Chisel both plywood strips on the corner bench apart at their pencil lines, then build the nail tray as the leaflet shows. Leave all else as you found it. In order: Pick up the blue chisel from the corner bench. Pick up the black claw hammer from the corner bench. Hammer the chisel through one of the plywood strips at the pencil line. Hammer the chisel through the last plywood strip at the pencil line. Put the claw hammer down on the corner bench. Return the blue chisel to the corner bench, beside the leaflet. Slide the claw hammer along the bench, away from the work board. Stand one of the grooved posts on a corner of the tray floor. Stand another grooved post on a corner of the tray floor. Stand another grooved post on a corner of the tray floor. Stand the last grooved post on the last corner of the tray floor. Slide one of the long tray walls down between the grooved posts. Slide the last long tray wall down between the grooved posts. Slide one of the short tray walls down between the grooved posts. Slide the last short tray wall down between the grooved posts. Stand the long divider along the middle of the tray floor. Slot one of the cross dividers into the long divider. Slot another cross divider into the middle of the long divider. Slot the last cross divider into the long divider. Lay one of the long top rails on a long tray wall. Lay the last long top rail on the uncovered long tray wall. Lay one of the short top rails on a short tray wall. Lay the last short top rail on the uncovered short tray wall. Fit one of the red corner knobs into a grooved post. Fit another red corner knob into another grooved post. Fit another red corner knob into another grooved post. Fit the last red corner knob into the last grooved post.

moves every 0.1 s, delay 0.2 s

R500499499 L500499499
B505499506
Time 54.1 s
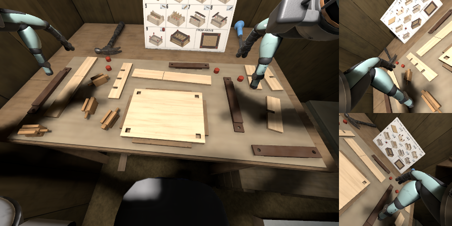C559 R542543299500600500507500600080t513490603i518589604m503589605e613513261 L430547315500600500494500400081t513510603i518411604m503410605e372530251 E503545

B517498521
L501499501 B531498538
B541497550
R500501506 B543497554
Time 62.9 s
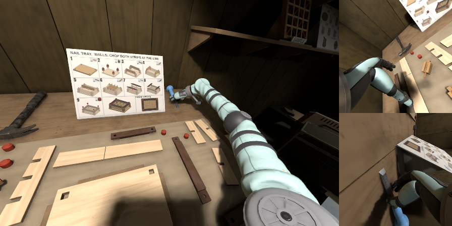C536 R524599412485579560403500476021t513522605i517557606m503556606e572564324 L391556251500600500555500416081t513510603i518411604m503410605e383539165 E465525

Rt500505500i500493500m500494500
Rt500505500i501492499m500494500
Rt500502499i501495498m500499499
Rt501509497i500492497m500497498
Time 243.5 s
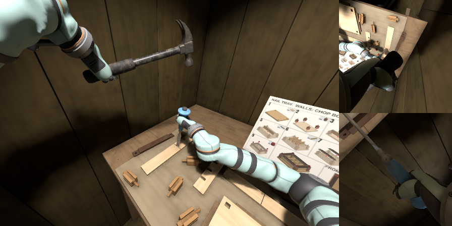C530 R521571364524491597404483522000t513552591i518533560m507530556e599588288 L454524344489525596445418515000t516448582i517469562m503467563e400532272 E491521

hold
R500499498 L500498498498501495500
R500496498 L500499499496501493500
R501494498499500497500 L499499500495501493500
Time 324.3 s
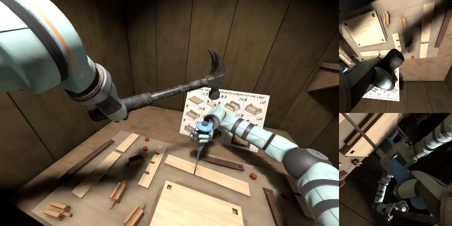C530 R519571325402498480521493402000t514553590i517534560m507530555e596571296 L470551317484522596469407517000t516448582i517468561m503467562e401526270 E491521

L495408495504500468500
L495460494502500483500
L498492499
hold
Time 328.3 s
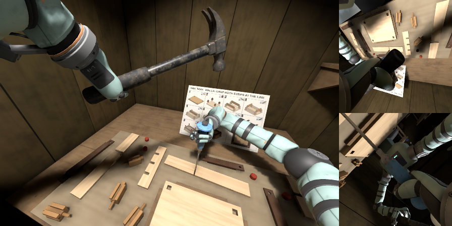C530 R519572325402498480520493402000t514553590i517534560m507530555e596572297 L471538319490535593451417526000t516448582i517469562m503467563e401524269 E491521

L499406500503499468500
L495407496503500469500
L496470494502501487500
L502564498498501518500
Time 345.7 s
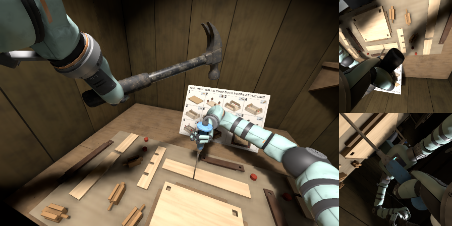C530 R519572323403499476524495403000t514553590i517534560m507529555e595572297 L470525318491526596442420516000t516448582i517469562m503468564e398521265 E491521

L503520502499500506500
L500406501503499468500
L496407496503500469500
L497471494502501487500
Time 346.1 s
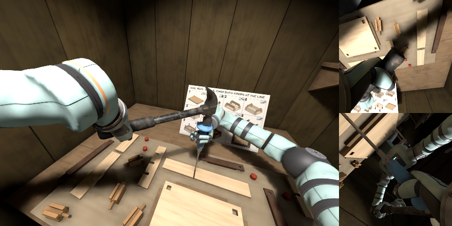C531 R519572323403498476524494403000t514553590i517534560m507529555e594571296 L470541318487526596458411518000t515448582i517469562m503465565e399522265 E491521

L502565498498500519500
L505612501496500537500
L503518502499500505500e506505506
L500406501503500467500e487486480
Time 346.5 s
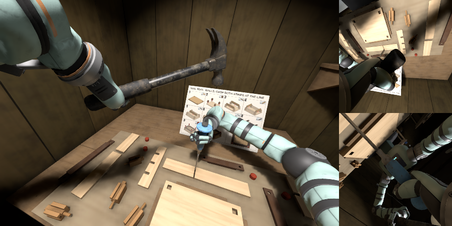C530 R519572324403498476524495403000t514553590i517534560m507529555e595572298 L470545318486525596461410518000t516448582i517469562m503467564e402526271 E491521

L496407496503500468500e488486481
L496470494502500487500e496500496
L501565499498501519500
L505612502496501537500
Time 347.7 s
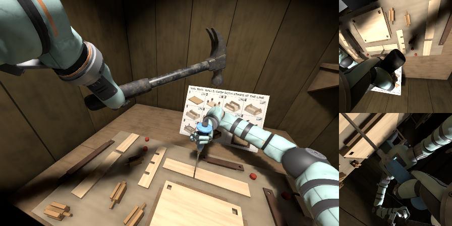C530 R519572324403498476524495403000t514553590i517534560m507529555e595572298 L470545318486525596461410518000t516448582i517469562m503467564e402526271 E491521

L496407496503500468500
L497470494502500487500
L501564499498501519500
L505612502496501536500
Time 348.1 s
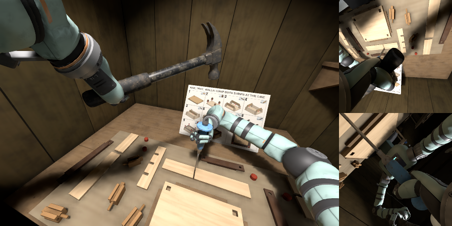C530 R519572323403499476524495403000t514553590i517534560m507529555e595572297 L470525318491526596442420516000t516448582i517469562m503468564e398521265 E491521

L503520502499500505500m500501496
L500406500503499468500
L496407496503500469500
L497470494502500487500
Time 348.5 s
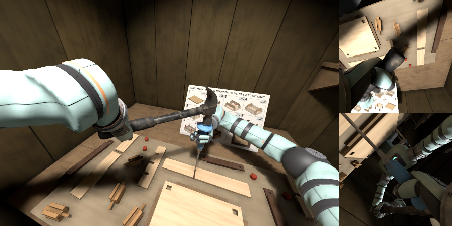C531 R519572323403498476524494403000t514553590i517534560m507529555e594571296 L470541318487526596458411518000t515448582i517469562m503465565e398522265 E491521

L501563499498500519500
L505611502496501537500
L503519502499500506500e505505506
L500407500503499468500e488486481
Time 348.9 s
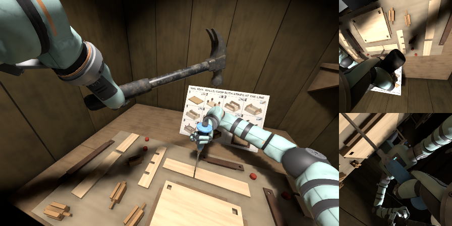C530 R519572324403498476524495403000t514553590i517534560m507529555e595572298 L470544318486525596461410518000t516448582i517469562m503467564e402525271 E491521

L496408496503500468500
L497470495502501487500
L501564499498501519500
L505612501496500536500
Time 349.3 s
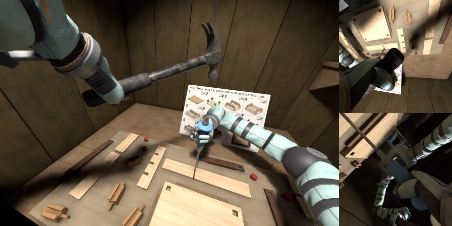C530 R519572323403499476524495403000t514553590i517534560m507529555e595572297 L470525318491526596442420516000t516448582i517469562m503468564e398521265 E491521

L503519502499499505500
L500406501503499468500
L496407496503500469500
L497470494502501488500
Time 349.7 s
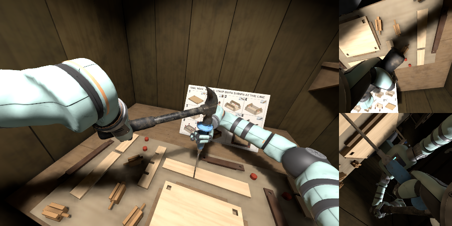C531 R519572323403498476524494403000t514553590i517534560m507529555e594571296 L470541318487526596458411518000t515448582i517469562m503465565e399521265 E491521

L501564499498501519500
L505611502496500536500
L503519502499499505500e505506507
L500406500503500468500e488486481
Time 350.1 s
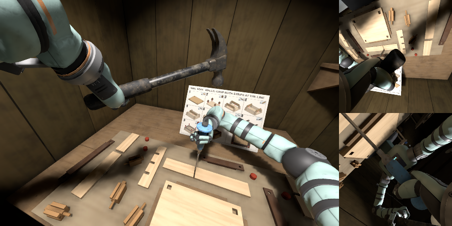C530 R519572324403498476524495403000t514553590i517534560m507529555e595572298 L470544318487525596461410518000t516448582i517469562m503467564e402525271 E491521

L496408496503500469500
L496460494502500483500
L499491499
hold
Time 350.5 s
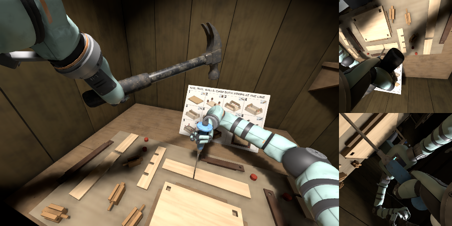C530 R519572323403499476524495403000t514553590i517534560m507529555e595572297 L470524318492526596441421516000t516448582i517469562m503467564e398521265 E491521

hold
hold
hold
hold
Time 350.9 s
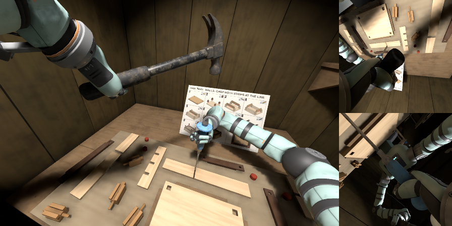C530 R519572323403499476524495403000t514553590i517534560m507529555e595571296 L470524318492526596442420516000t516448582i517469562m503466564e398521264 E491521

hold
hold
L501498499501500496500
L502509498500500500500
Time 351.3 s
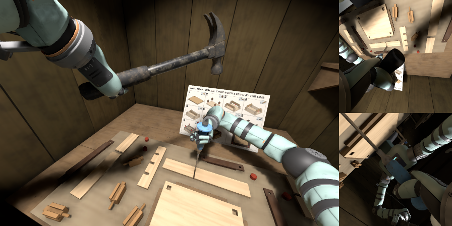C530 R519572323403498476524495403000t514553590i517534560m507529555e595572297 L470524318492526596442420516000t516448582i517469562m503466565e398521265 E491521

L503570498497500521500
L504611498496500535500
L502519499499500504500
L499407500503500467500
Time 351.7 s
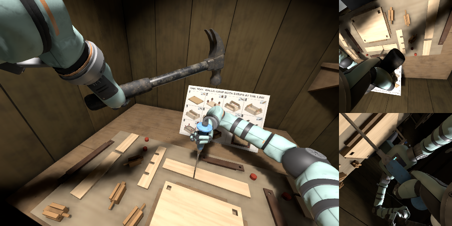C530 R519572323403498476524495403000t514553590i517534560m507529555e595572297 L470550318484524596468407518000t516448582i517469562m503467564e402525271 E491521

L496409497503500468500
L497472495502501488500
L502564499498501519500
L505612502496500536500
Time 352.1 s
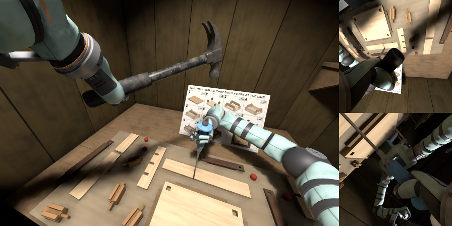C530 R519572323403499476524495403000t514553590i517534560m507529555e595572297 L470525318491525596442420515000t516448582i517469562m503468564e398521264 E491521

L503520502499500506500e504507507
L500407500503500468500e487486480
L495408496503500468500e489486481
L496470494502500487500e496499495
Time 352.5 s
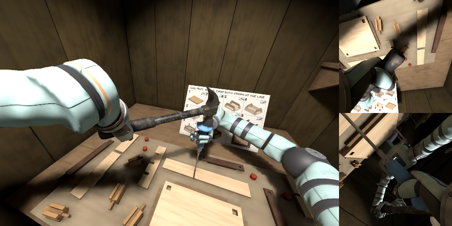C531 R519572323403498476524494403000t514553590i517534560m507529555e594571296 L470541318487525596458411518000t515448582i517469562m503465565e399521265 E491521

L501564499498500518500e507515515
L505612502496500536500e521522529
L503519502499500506500e505505506
L500407500503500468500
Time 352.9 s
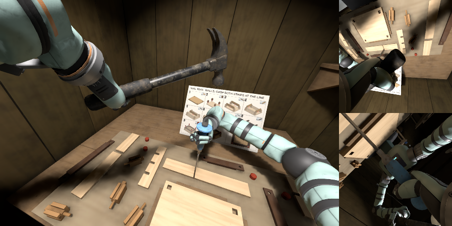C530 R519572324403498476524495403000t514553590i517534560m507529555e595572298 L470545318486524596460410517000t516448582i517469562m503467564e403526272 E491521

L496408496503501468500
L496470494502501487500
L501564499498500519500
L505612502496500536500
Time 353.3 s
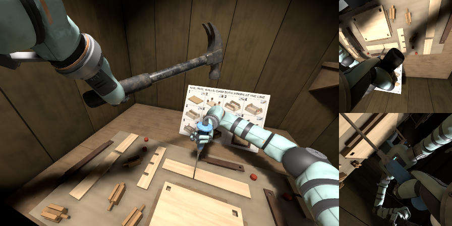C530 R519572323403499476524495403000t514553590i517534560m507529555e595572297 L470526318492525596442420516000t516448582i517469562m503467564e398521265 E491521

L503520502499500505500
L499407500503500468500
L496407496503500469500
L497470494502500487500
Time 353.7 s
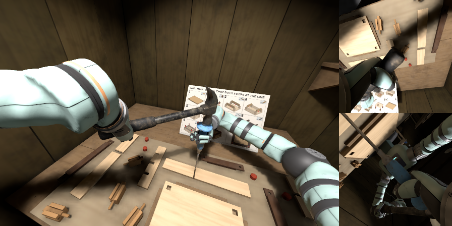C531 R519572323403498476524494403000t514553590i517534560m507529555e594571296 L470541318487525596458411518000t515448582i517469562m503465565e398521265 E491521

L501564499498500519500
L505612502496500536500
L503520502499500506500e506506507
L500407500503500468500e488487481
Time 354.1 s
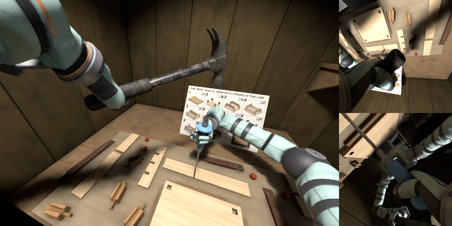C530 R519572324403498476524495403000t514553590i517534560m507529555e595572297 L470551318484524596467407518000t516448582i517469562m503467564e402525271 E491521

L496408496503500468500
L496471495502501487500
L501564499498501519500
L505612502496500537500
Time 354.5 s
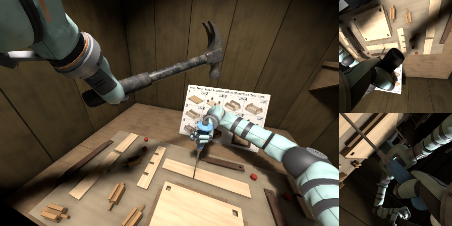C530 R519572323403499476524495403000t514553590i517534560m507529555e595572297 L470524317491525596442420515000t516448582i517469562m503468564e398521265 E491521

L504520502499499506500
L500406500503500468500
L496407495503500468500
L496471494502500487500
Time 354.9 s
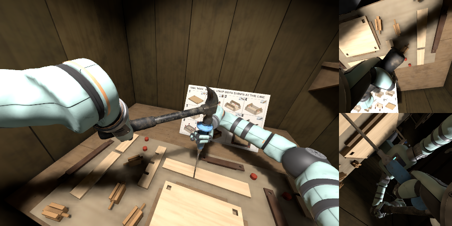C531 R519572323403498476524494403000t514553590i517534560m507529555e594571295 L470533318489525596451414517000t516448582i517469562m503465565e398521265 E491521

L501565499498501519500
L505612502495500537500
L503520503498500506500e507506508
L500407500503500468500m500501496e486487480
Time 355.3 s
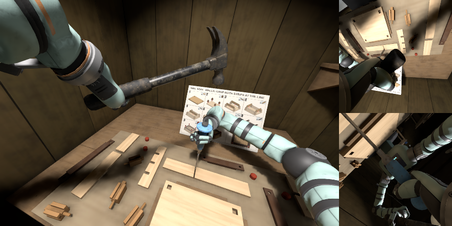C530 R519572323403498476524495403000t514553590i517534560m507529555e595572298 L470544318487525596460410518000t516448582i517469562m503467564e403525271 E491521

L496408495504500468500e490485481
L496471494502500487500e496499495
L501564499498500519500e508514515
L505612502496500536500e522521529
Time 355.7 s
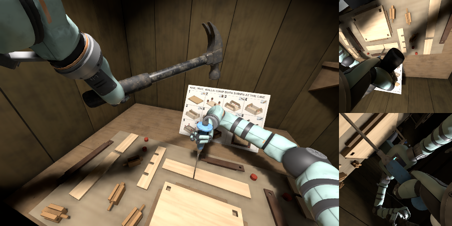C530 R519572323403499476524495403000t514553590i517534560m507529555e595572297 L470526318491525596442420516000t516448582i517469562m503467564e398521265 E491521

L503520503499500505500e505504505
L500406500503500468500e486485479
L495407495503500469500
L496471494502501487500
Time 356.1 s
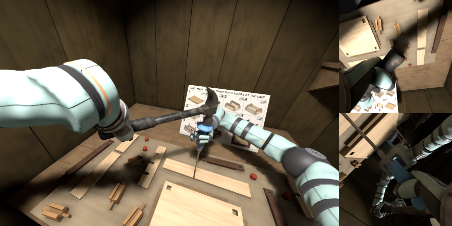C531 R519572323403498476524494403000t514553590i517534560m507529555e594571295 L470533318488525596451414517000t516448582i517469562m503465565e399521265 E491521

L501564499498501519500
L505611502496500537500
L504520502499499506500
L500407500503500467500
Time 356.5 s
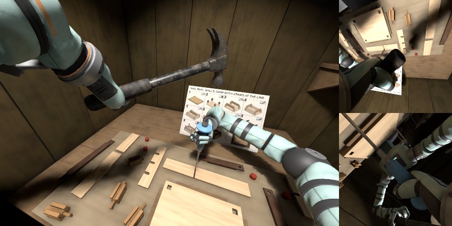C530 R519572324403498476524495403000t514553590i517534560m507529555e595572297 L470551318485524596468407518000t516448582i517469562m503467564e402525271 E491521

L496408496503500468500
L496470495502500488500
L501564499498500519500
L505612502495500536500
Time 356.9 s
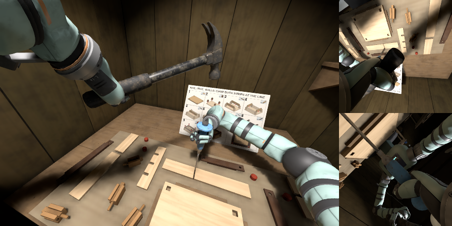C530 R519572323403499476524495403000t514553590i517534560m507529555e595572297 L470525318491525596442420515000t516448582i517469562m503467564e398520264 E491521

L503520502499500506500e505506507
L500407500503500468500e488487481
L496407496503500468500
L496458494
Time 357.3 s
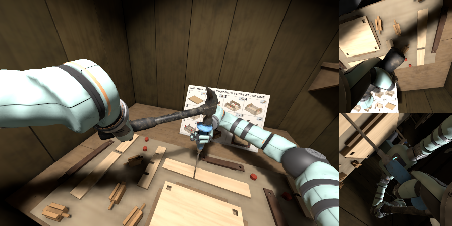C530 R519572323403498476524494403000t514553590i517534560m507529555e594571296 L470541318487525596458411518000t515448582i517469562m503465565e399521265 E491521

hold
hold
hold
hold
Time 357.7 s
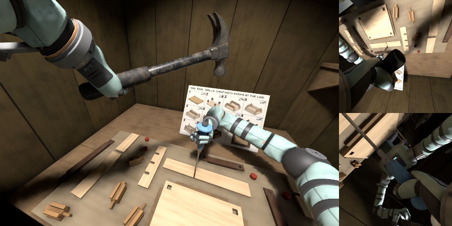C530 R519572323403498476524495403000t514553590i517534560m507529555e595572297 L470524318492525596442420516000t516448582i517469562m503466565e398520265 E491521

hold
hold
hold
hold
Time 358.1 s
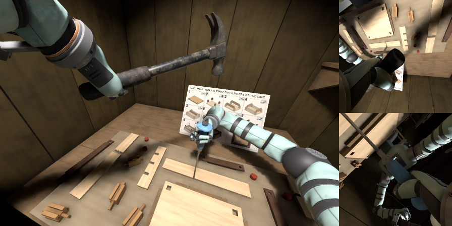C530 R519572323403498476524495403000t514553590i517534560m507529555e595572297 L470524318492525596442420516000t516448582i517469562m503466565e398520264 E491521

L501497500500500495500
L501507500500500499500
R500503499 L503569499497500520500
L505611498495500535500
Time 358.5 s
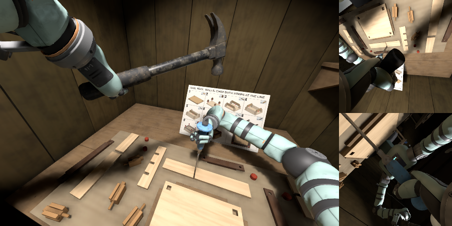C530 R519572323403498476524495403000t514553590i517534560m507529555e595572296 L470524318491525596442420516000t516448582i517469562m503466565e398520264 E491521

L502520499499500505500
L499408500503500467500
L495410497503500468500
L496472495502501487500
